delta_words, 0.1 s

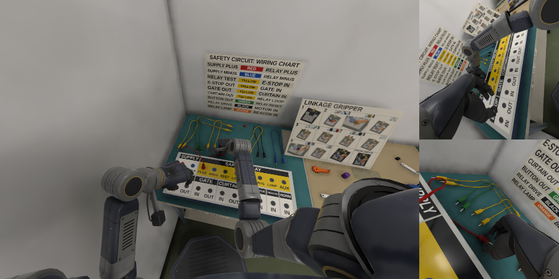R 64 692 454, -9 100 -1, -23 -1 97, 4, tips 15 34 124, 15 62 126, 6 44 74, -10 40 66, -21 39 60. L -102 528 214, -7 99 14, -83 2 -55, 24, tips 15 -27 124, 24 -66 125, 6 -66 125, -10 -40 66, -22 -39 59. Base. Head -11 52. Camera 707, 0 78 62, 100 0 0

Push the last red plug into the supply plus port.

R right 1 down 5 near 3 tipnear 1 close 4t500503500i501493499m499500500l500500500 L right 1 up 1 ccw 1 tipright 1 close 1t500500500i500500500m500500500r500500500l500500500 B500500500 E500500
